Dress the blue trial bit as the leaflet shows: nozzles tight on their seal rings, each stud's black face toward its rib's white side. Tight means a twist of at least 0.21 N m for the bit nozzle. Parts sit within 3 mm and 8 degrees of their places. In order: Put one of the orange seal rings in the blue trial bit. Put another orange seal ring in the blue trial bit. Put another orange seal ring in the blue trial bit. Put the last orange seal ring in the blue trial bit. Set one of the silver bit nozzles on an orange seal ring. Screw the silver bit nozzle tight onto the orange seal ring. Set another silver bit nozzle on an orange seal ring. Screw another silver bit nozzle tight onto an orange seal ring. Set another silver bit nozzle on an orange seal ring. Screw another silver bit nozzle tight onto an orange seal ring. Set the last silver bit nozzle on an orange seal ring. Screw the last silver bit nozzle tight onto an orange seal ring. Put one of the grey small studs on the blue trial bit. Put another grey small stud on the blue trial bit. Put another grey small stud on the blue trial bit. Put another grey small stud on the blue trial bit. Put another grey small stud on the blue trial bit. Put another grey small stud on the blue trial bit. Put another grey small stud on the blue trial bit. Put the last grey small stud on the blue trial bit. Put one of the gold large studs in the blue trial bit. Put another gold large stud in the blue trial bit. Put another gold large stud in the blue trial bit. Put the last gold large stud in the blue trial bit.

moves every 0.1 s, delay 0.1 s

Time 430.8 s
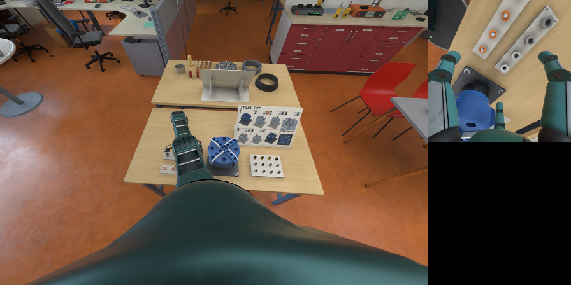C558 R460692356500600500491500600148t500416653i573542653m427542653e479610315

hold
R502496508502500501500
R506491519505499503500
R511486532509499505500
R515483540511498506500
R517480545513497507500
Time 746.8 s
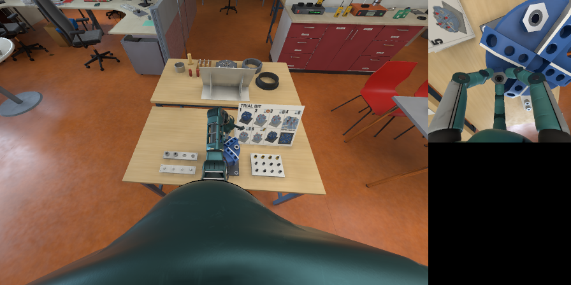C558 R519680377500600500417500445023t500479653i518510652m484509652e503628302

R500499500500520500500
R500500500500519500500
R500500500500519500500m512493494
R500499500500519500500i487493494
R500500500500519500500i487493494
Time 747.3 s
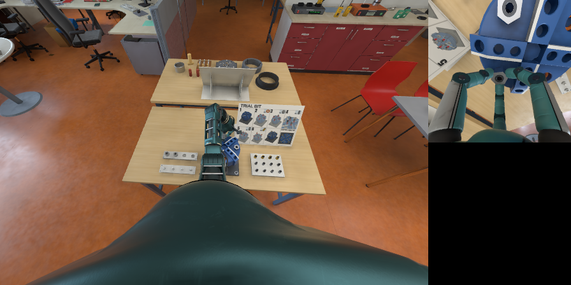C558 R519680378500600500404500473023t500479652i518510652m484509652e502624306

R500500500500519500500
R499499500500519500500
R499500500499519500500i487493494
R500500500499519500500i487493494
R499500500500519500500t500513494i485492492m513492492
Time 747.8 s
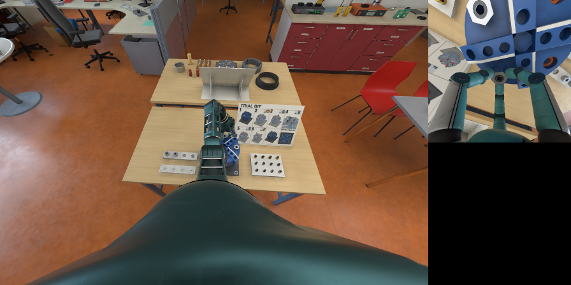C558 R519680378500600500400500510023t500479653i518510652m484509652e501617314

R499499499500519500500t500512495i487493494m511493494
R499499500500519500500i487493494m511493494
R500499500500519501500t500513494i485492493m513492493
R500499500500516501500t500515493i483491491m515490491
R500500499500513500500t500513494i485492493m513491493
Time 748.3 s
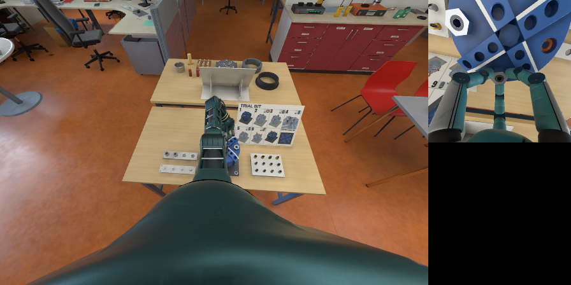C558 R519680378500600500409500542023t500479652i518510652m484509652e502608321

R500500499500509500500t500512495i487494494m511493494
R500500499500506500500i487494494m511493494
Ri487494494m511492494
Ri487494494m511492494
Ri486494494m511492494
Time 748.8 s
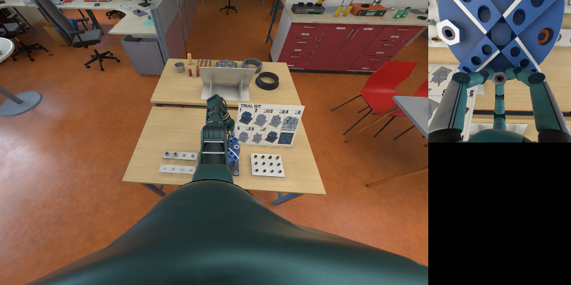C558 R519680378500600501415500553023t500479652i518510652m484509652e503604323

Ri486494494m511492494
Rt500509497i490495496m509494496
R500499500t500503499i496498499m503498499
R500498500t500499500i501500500m499500500
R500496500500497500500
R500494499500493500500t500499499i501501499m499501499
R500495500500488500500t500498499i502501499m498501499
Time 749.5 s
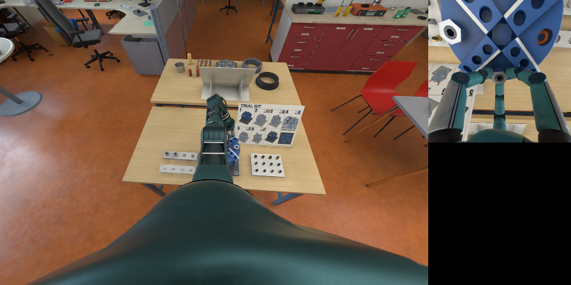C558 R519678377500600500413500549027t500477653i519511652m482510652e503607321

R500497499500484500500t500495500i505503500m494503500
R499499500500481500500
R499500500500480500500
R500500501500480500500
R500500500500480500500
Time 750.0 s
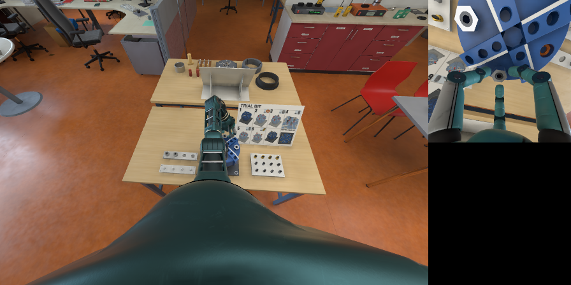C558 R519678377500600500402500522038t500473653i524514652m477513652e502614316

R500500500500480500500
R500500500500480500500
R500500500501480500500
R500500499501480500500
R500500499500480500500
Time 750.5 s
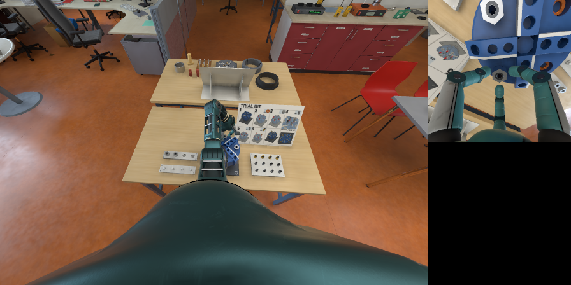C558 R519678377500600500401500483038t500473653i524514652m476514652e501623308

R500500500500480500500
R500500501500481500500
R500500500501481500500
R500499500501480500500
R500500500500480500500
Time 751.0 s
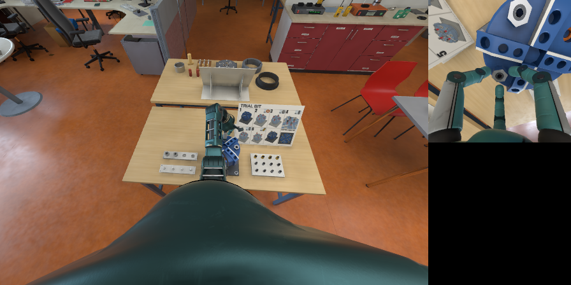C558 R519677377500600500412500453038t500473653i524514652m476514652e502627304

R500499500500480500500
R500500500500480500500
R500500501500480500500
R500500501500480501500
R500500500500481501500
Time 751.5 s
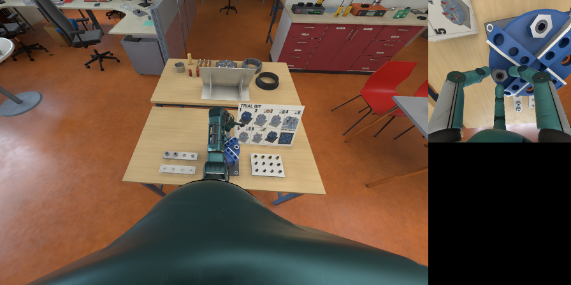C558 R519677378500600500437500423038t500473653i524514652m476514652e504630299

R500501499500481500500
R500501500501481500500
R500502499501482500500
R501503499500486500500
R501504499500490500500
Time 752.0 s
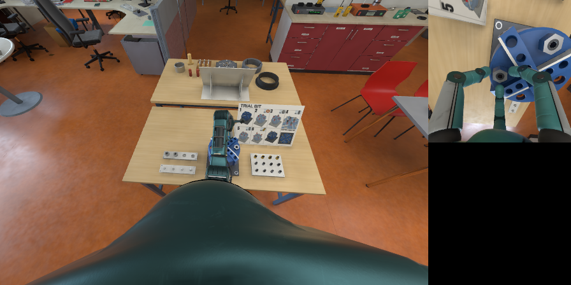C558 R519678377500600500464500407038t500473653i524514652m476514652e506632296

R500504500500494501500
R499503500500496501500
R499501500500498500500
hold
hold
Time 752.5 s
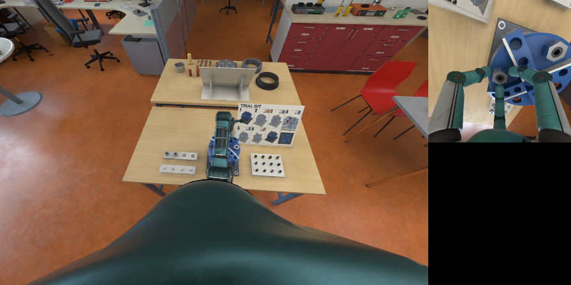C558 R519679377500600500470500405038t500473653i524514652m476514652e506633296

Rt500505500i496498500m504498500
hold
Rt500506500i496498500m504498500
Rt500505500i496498500m504498500
Rt500500499i501500500m504498500
Rm502499500
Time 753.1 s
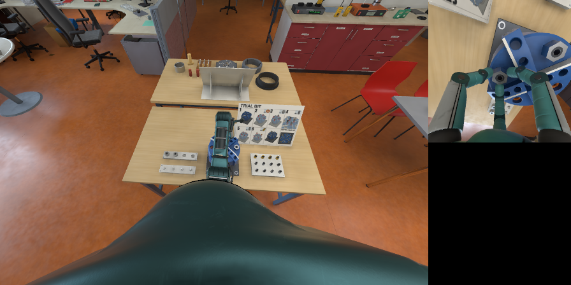C558 R519679377500600500470500405029t500478653i521512653m481511653e506633296

R500500500500502500500t500508497i492495497m507496497
R500500500500506500500t500513496i486492494m512493494
R500500500500511500500i488493495m511494494
R500500500500515500500t500512495i487492494m513493493
R500500500500518500500
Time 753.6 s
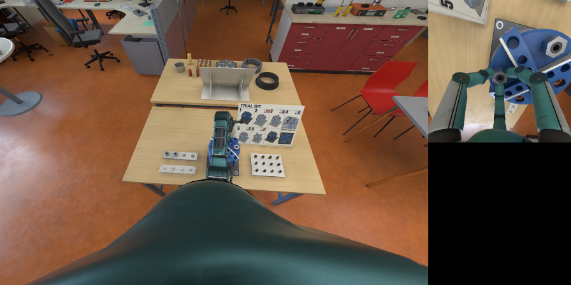C558 R519679377500600500457500410026t500479652i520511652m483510652e505632296

R500500500500519500500t500512495
R500500500500519500500i486492493m513492493
R500500500500519500500
R500500500500519500500t500513495i486491493m514492493
R500500500500519500500m514491492
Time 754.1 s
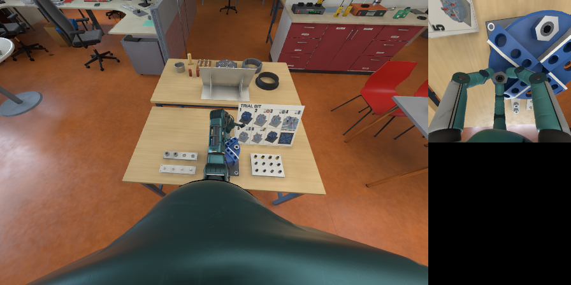C558 R519679378500600501430500429025t500480652i519511652m483510652e504630299

R500500500499519500500i485491493
R499500500499519500500t500513494i485491492m515491491
R499500500500519500500i485491492m515491491
R499500499500519500500t500514493i483490491m516490490
R499500499500520500500t500515493i482489490m517489490
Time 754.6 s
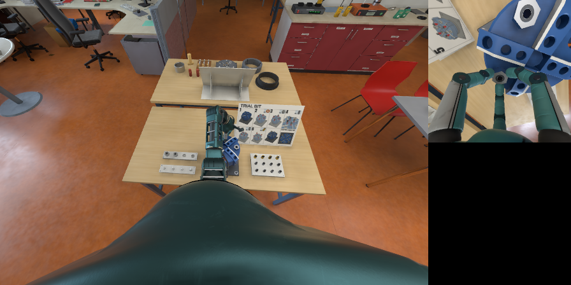C558 R519679378500600501410500457025t500480652i519511652m483510652e502627304

R499500500499519500500m517489490
R499500499499519500500m517489490
R500500500500519500500m517489490
R500500500500519500500
R500500499500519500500
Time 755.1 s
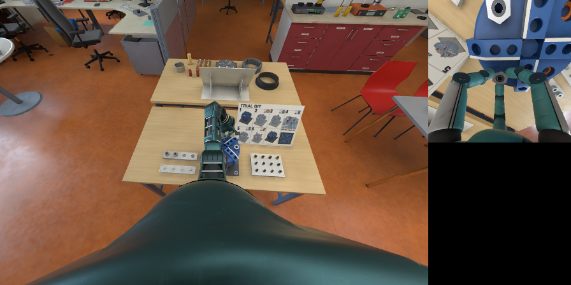C558 R519679378500600500401500489024t500480652i519511652m483510652e501622309

R500500499500519500500
R500499499500519500500
R500499500499519501500
R500499499499519501500
R500500500500519500500
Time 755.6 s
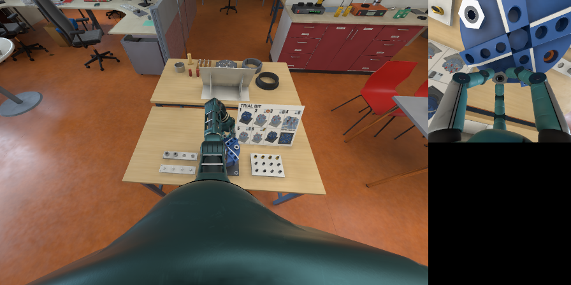C558 R519679377500600500402500520024t500480652i519511652m483510652e501616314

R499500500500519500500i483489491m517489490
R499500500500518500500i483489491m517489490
R499500500500515500500m517489490
R499499500500511500500m517488490
R499499500500507501500i483489491m517488490
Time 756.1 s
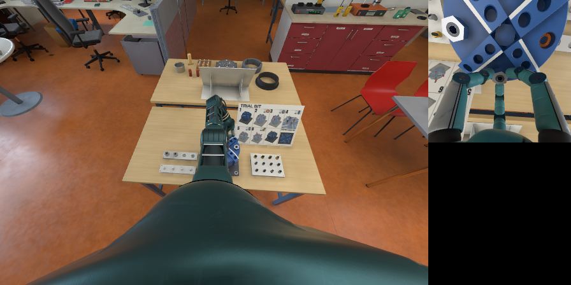C558 R519679378501600500413500549024t500480652i519511652m483510652e502605322

R499499500500504501500m517488490
R499499500500502500500m517488490
Ri483489491m517488490
Ri483489491m517488490
Ri483489491m517488490
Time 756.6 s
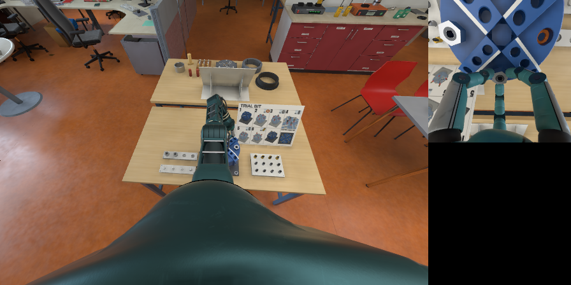C558 R519679377500600500415500553024t500480652i519511652m483510652e503603323

R498499500t500508497i491494496m509494496
R498497500t500501500i499500500m501500500
R497496500500497500500t500499500i501500500m499500500
R498494500500493500500t500499499i501501499m499501499
R499494500500488500500t500499499i502501499m498501499
R500496499500484500500t500499499i503502500
R500500499500481500500t500495500i504502501m496502501
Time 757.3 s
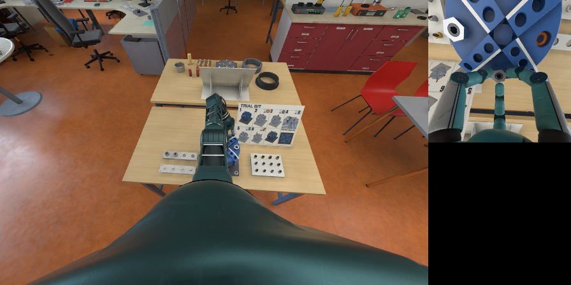C558 R519677378500600500410500543029t500477652i521512651m481511651e502610319

R500501500500480500500t500496500m496502501
R501501500500480500500
R501500500500480500500t500499500
R500500500501480500500
R500500500501480500500
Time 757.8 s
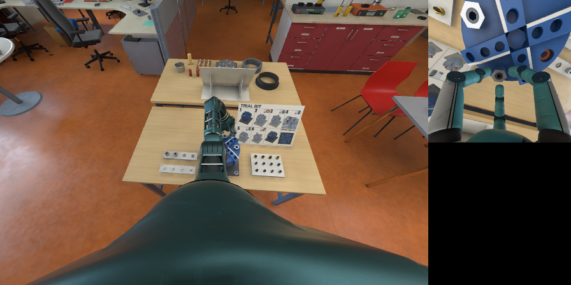C558 R519677378500600500400500508038t500472652i524514652m477513652e501619312

R500501499500480500500
R500500500500480500500
R500500500500481500500
R500500500500481500500
R500501500500480500500
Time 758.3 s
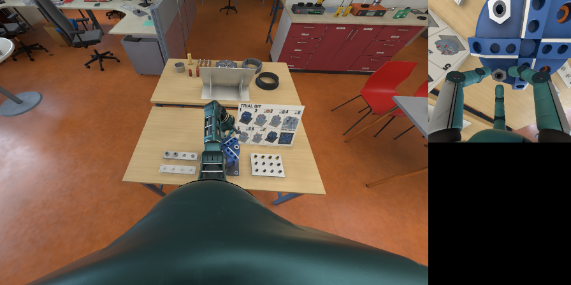C558 R519677377500600500404500474038t500472652i524514652m477513652e502625306

R500501501501480500500
R500501500501480500500
R500500500500480500500
R500499500500480500500
R500499501500481501500
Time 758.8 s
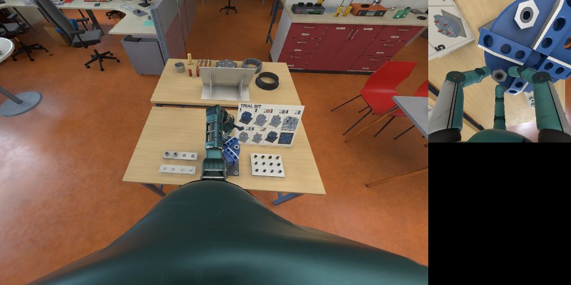C558 R519678377500600500417500444038t500472652i524514652m477513652e502628302

R500500500500481501500
R500500500500480500500
R500501499500480500500
R501502499501481500500
R501503500501484500500
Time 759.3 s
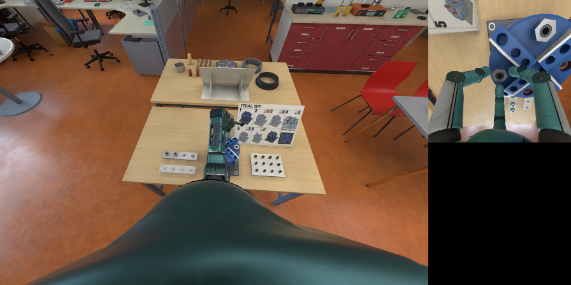C558 R519678377500600499444500417038t500472652i524514652m477513652e505631298

R500504500500489500500
R500504500500493501500
R501503500500496501500
R501502500500497500500
hold
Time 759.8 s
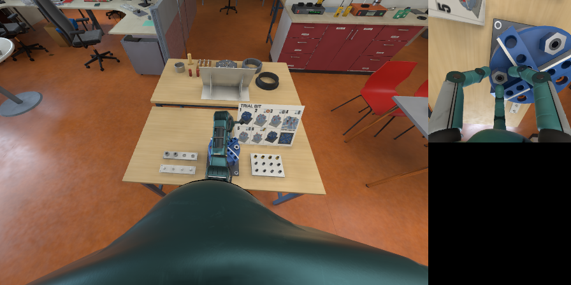C558 R519679377500600500458500409038t500472652i523514652m477513652e506632296

R500500500
hold
Ri501501501
Rt500505500i497498500m504498500
Ri496498500
Rt500505500i496498500m504497500
Rt500505500i496498500m504497500
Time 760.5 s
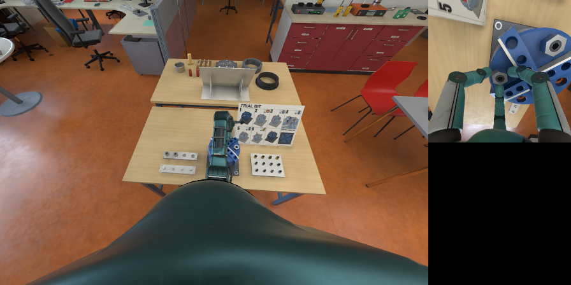C558 R519679377500600500459500409031t500477652i521512652m480512652e506632296

Rt500505500i499499500m504497500
Rt500503499i496498498m504498498
Rt500508496i489493494m511494494
Rt500513493i482490490m518490490
R500500500500502500500t500514493i481489490m519489490
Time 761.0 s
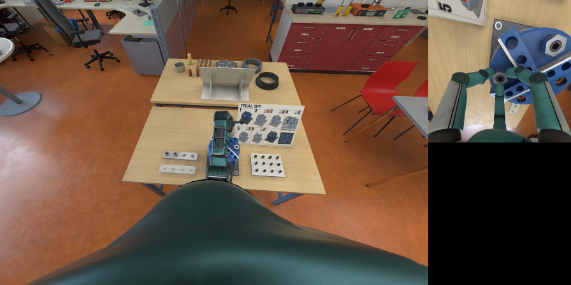C558 R519680377500600500459500409025t500480652i519511652m482510652e506632296

R499499500500506500500m518490490
R499499500500511500500
R499499500500515500500i483490491
R499499500500518500500
R499499500500519500500
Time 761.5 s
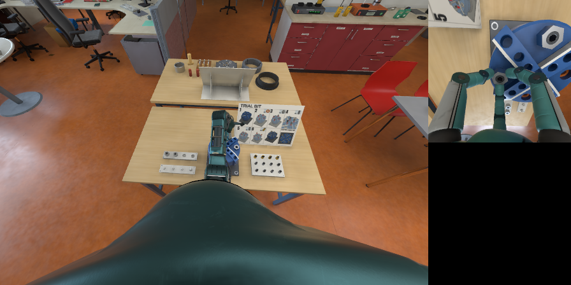C558 R519680377500600500444500417024t500480652i518511651m483510652e505632297

R499499500500520500500
R499498501500520500500
R499499501500519500500
R499499500500519500500
R499499500500520500500
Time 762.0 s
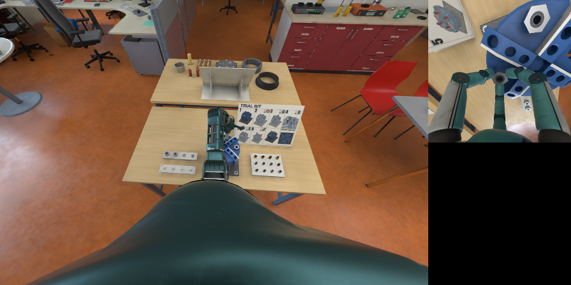C558 R519680378500600500417500444024t500480652i518511651m483510652e503628302

R500499500500520500500
R500499500500519500500
R499499500500519500500
R499499500500519500500
R499498500500519500500
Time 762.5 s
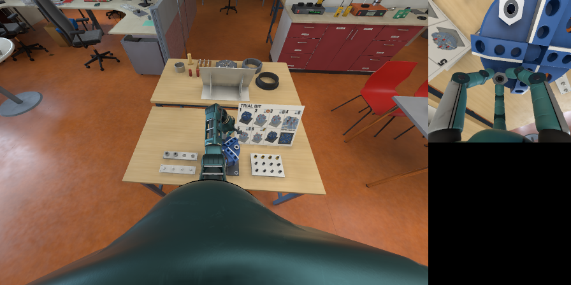C558 R519680378500600500404500472024t500480652i518511651m483510652e502625306

R499498500499519500500
R499498500499520500500
R499498499500520500500
R499498499500519500500
R499498500500519500500
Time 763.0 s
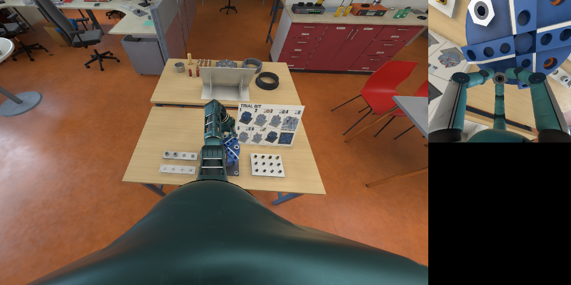C558 R519680377500600500400500509024t500480652i518510651m483510652e501618312

R499498500500519500500
R499499500500519500500
R499499500500520500500
R499499500500518500500
R499498501500515500500
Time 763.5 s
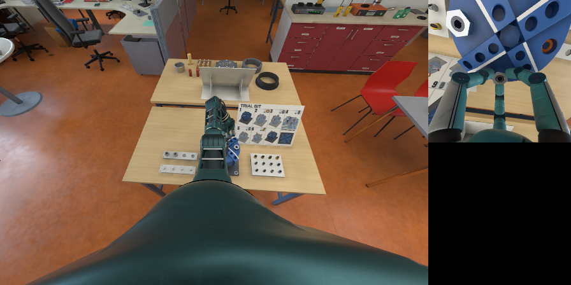C558 R519680377500600500408500540024t500480652i518510651m483510652e502611318

R499498501500511501500
R499498501500507501500
R499498500500504500500
hold
hold
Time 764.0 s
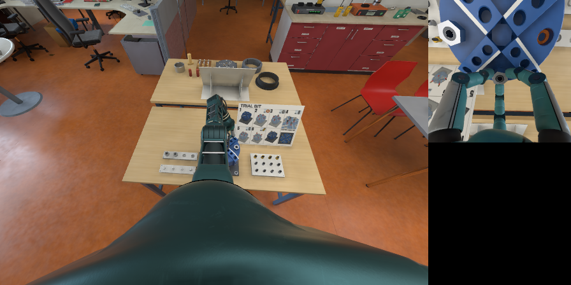C558 R519680377500600500415500553024t500480652i518510651m483510652e503604323

R498498500t500511495i488492494m513493493
R498496500500499501500t500504498i496497498m504497498
R498494500500495501500t500499500i501500500m499500500
R498492500500490500500t500499500i501501500
R499494500500485500500t500499500i502501500m499501500
R499498499500482500500t500499500i503501500m498501500
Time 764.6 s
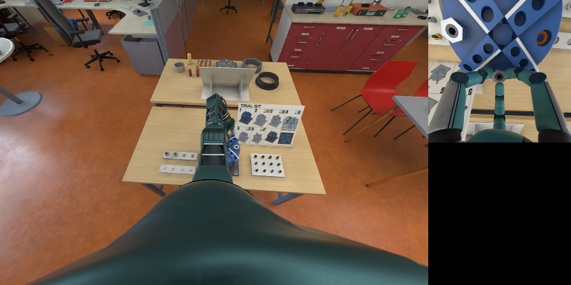C558 R519677378500600500411500545027t500477652i519511652m482510652e502609320

R501501499500481500500t500497500i503502500m496502500
R500501499500480500500t500496500i503502500m495503500
R501501500500480500500
R500500500500480500500t500498500i502501501
R500500500500481500500
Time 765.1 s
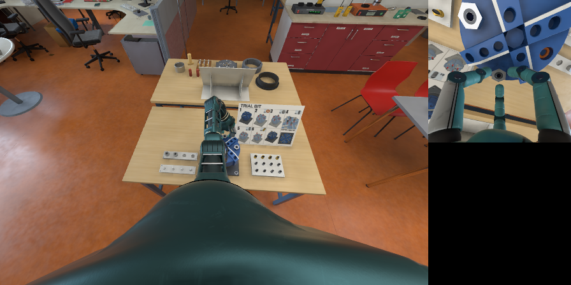C558 R519677377500600500401500512037t500473652i523513652m477513652e501618313

R500500500500481500500
R501500501501481500500
R501500500501480500500
R500500500500480500500
R499499500500481500500
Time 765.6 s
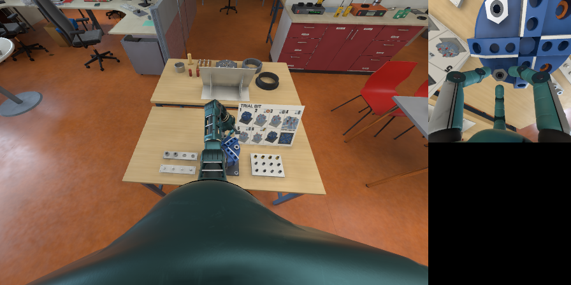C558 R519677378500600500402500481038t500473652i524514653m476514652e502623308

R499500500500481500500
R500500499500481500500
R500500500500480500500
R500500500501480500500
R500501500501481500500
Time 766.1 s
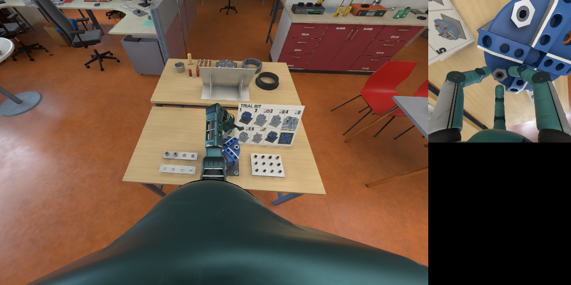C558 R519677378500600499416500445038t500473652i524514653m476514652e503628302

R501501500500481500500
R501500500500481500500
R500500500500480500500
R500500500500480500500
R500500500500481501500
